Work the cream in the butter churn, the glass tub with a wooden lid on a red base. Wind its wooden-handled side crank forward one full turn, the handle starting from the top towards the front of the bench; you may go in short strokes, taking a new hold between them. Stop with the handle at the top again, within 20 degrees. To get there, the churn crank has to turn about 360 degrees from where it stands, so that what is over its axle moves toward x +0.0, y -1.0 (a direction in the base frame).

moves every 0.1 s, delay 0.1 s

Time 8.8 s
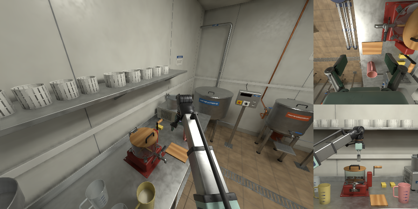C526 R540618379499600500419500558096e540572356

hold
B504500500
B513500500
B527500500
B541500500
B552500500
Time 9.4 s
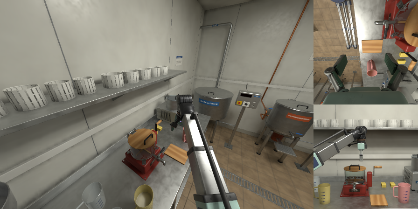C526 R540618379500600500419500558096e541572357

B560500500
B565500500
B566500500
B564500500
B558500500
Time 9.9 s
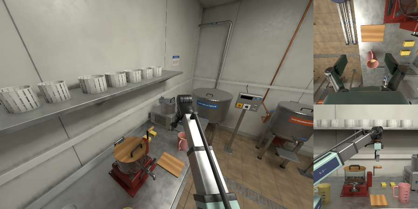C526 R540618379499600500419500558096e540572356

B550500501
B539500500
B527500500
B513500500
hold
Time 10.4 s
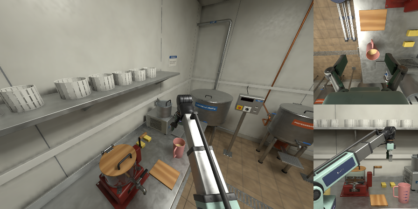C526 R539618379499600500419500558096e540572356

hold
hold
hold
hold
hold
R491503506502500504464
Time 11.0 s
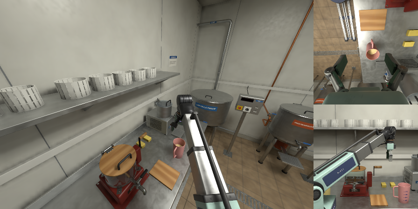C526 R540618379499600500419500558096e540572356

R480506512505500507500
R467510519507500510500
R457512524508500512500
R452514527505500514500
R450514528502499516500
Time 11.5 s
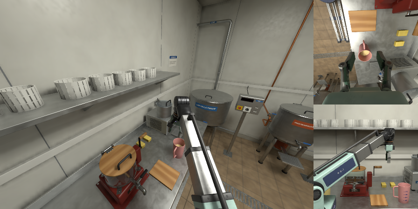C526 R528622385488599507420486558060e536575359

R449514528498497519500
R448514528496496522500
R448514528494495523500
R447514528493494523500
R447514529492493522500
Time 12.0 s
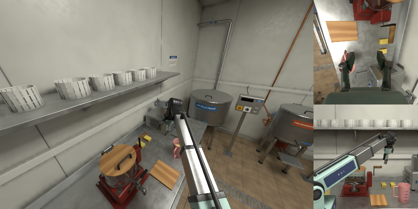C526 R508627396462592501423467555060e532583372

R447514529491492521500
R448513528489492518500
R449513527487492515500
R455512523486492512500
R464510519486492511500
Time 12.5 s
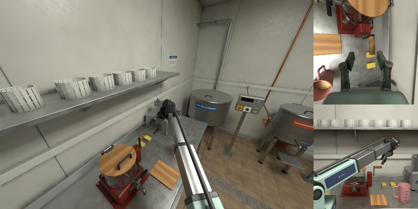C526 R488633407442580483426458553060e524592392

R478506512489494508500
hold
hold
hold
hold
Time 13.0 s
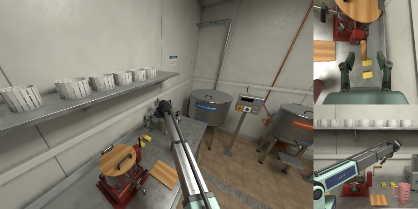C526 R482634410438574473426458553060e521597401

hold
R496512499
R491524498500500500484
R486537498
R483541499
R484537500
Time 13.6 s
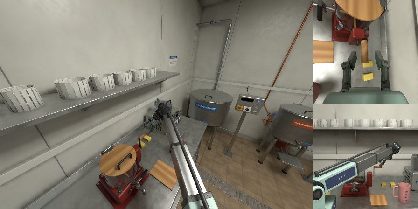C526 R479643409438574473426458553044e518604401

R487530501
R492518501
R496510500
hold
R499501500500500500476
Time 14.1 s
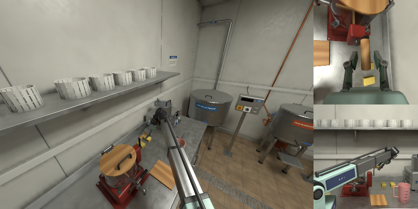C526 R476651409438574473427458553044e515611401

hold
hold
hold
hold
hold
R507500495500500500496
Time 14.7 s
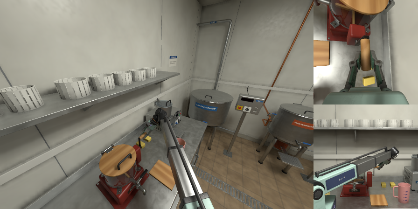C526 R475651410438574473426458553023e515611401

R514500490
R524505483
R532511477500500499506
R534521475
R533529477
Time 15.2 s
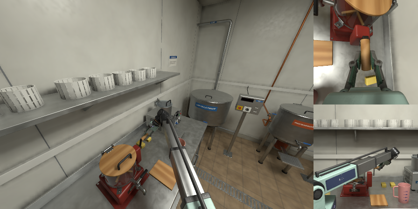C526 R482652405437573473427457553023e522613395

R528538480
R523544485
R516548490
R509551495
R501553501
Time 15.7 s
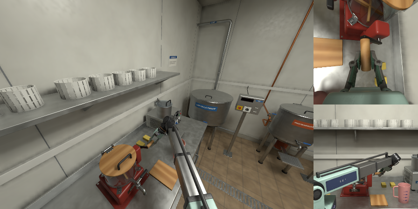C526 R491666399438573473427457553023e529627389

R494553506
R486550511
R479547516
R472541521
R467535525
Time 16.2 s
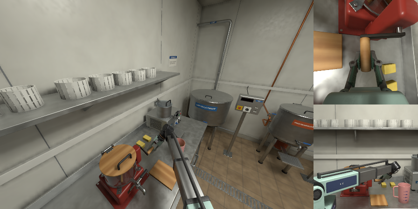C526 R488685401438574473426458553023e525643393

R462526528
R460517530500500500500
R458506530
R458497530
R460486529
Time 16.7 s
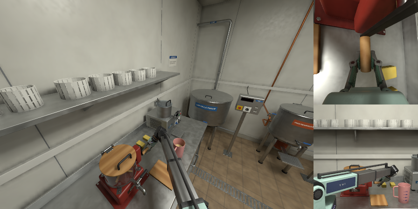C526 R474694411438574473426458553022e512649403

R462477527
R467468523
R472461520
R479455515
R486451510
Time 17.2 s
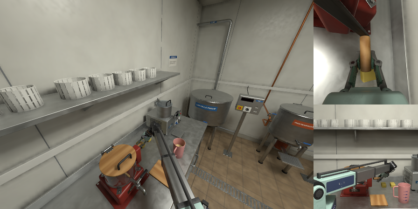C526 R461685420438574473426458553023e501640412

R493448504
R499447499
R507447494
R514449489
R521453484
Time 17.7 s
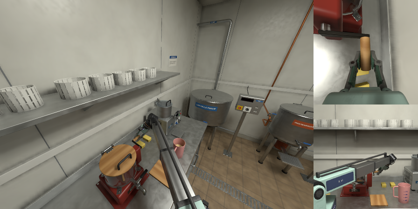C526 R460666421439574473426458552023e501623412

R527458480
R532465476
R535473474
R533482475
R528490478
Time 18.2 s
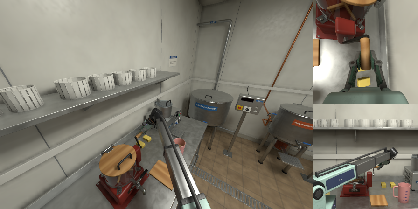C526 R470652414438574474427457553023e511612403

R520495485
hold
hold
R502500497
hold
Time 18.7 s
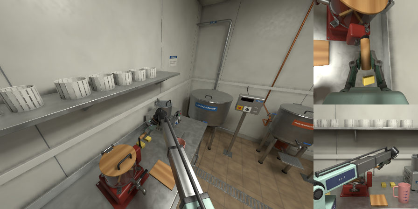C526 R476650410438574473427457553023e515611400

hold
R501500498499500500520
hold
hold
hold
hold
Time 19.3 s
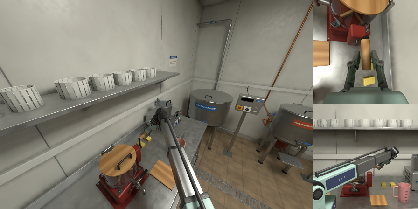C526 R476650409438573473427458553043e516611400

hold
R501498500500499500540
R507487499500500500540
R515473498500500500540
R524456497500500500519
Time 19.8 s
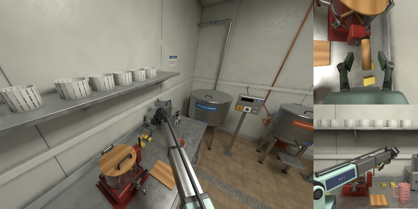C526 R477649409438573472427458553084e517608400

R529446496
R530445497
R527450496
R519466498
R510481499
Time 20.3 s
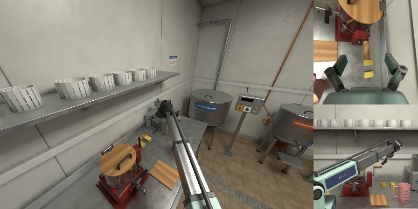C526 R487630408438573473427458553096e526592399

hold
hold
hold
hold
hold
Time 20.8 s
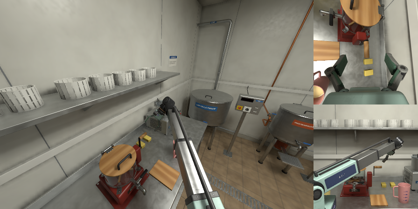C526 R489626408438573472427458553096e527590399

hold
hold
hold
hold
hold
